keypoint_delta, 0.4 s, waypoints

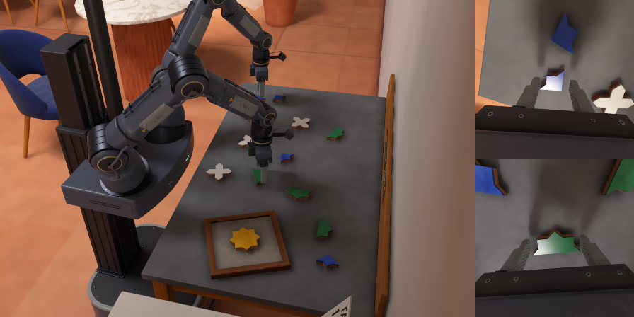R 51 1012 1242, 0 100 0, 12 0 -99, 80. L 67 997 1750, 0 100 0, 6 0 -100, 48. Base. Camera 1044, -2 61 79, 100 3 0

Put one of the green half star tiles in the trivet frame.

R500517500501501500501501500
